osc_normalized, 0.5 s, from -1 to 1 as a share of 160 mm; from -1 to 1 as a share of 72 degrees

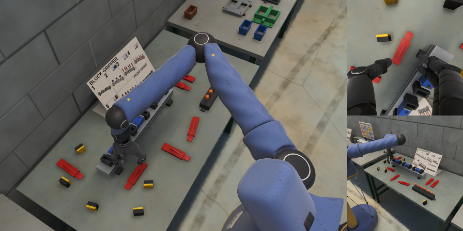R 672 -168 143, -2 1 -100, 92 40 -1, 67, tips 0 -46 177, 15 44 178, -15 43 178. Base. Camera 198 259 1379, 28 -50 -82, -87 -49 0

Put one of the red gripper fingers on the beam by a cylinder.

[-0.112, -0.023, -0.429, -0.005, 0.001, -0.298, 0.12, 0.000, 0.000, 0.000, 0.000, 0.000, 0.000, 0.000, 0.000, 0.000, 0.000, 0.000, 0.000]
